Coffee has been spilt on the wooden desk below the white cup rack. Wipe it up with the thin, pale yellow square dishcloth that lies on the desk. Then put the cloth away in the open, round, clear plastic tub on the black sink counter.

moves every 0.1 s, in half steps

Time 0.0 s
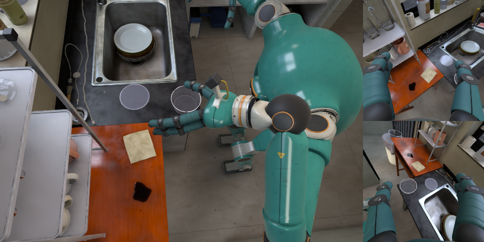C566 R529636406446550432416467543126t500425646i512574647m488574647e552661497 L502617310419549533548521585126t500575645i512426647m488426647e564642241

Lt500499500i500501500m500501500
L493512501t500491500i500509500m500509500
L480528503501500503500t500488500i500512500m500512500
L465548506499500506500t500489500i500511500m500511500
L455566508498500508500t500492500i500511500m500511500
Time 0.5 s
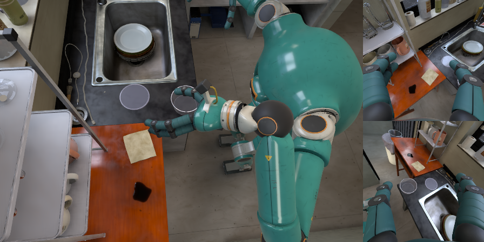C566 R529636406446550432416467543126t500425646i512574647m488574647e552661497 L496624311418547533547523585106t500562646i512439647m488439647e564646240

L448580509499498511500t500494500i500511500m500511500
L445590509501496512500t500494500i500511500m500511500
L447596510501492512500t500494500i500511500m500511500
L451598508500488509500t500493500i500511500m500511500
L455600508501482507500t500492500i500504500m500504500
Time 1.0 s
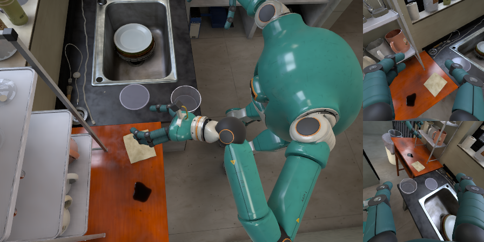C566 R529636406446550432416467543126t500425646i512574647m488574647e552661497 L481650313412539526538527588080t500553646i512456647m488456647e563662240

L459600510503476504500t500492500i500504500m500504500
L463600514505470496500t500491500i500503500m500503500
L467598519505462487500t500501500
L475588521505458478500t500493499i500510499m500510499e432538568
L483578520508460468500t500498500i500501500m500501500
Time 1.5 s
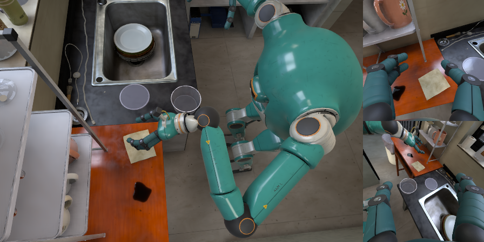C566 R529636406446550432416467543126t500425646i512574647m488574647e552660497 L472677317413549499510520597064t500544646i512462646m488462646e550678252

L492572516509466462500t500497500
L498576512510472455500
L502586510511476454500e474522545
L502596508511480458500e487526534
L503594504510486464500
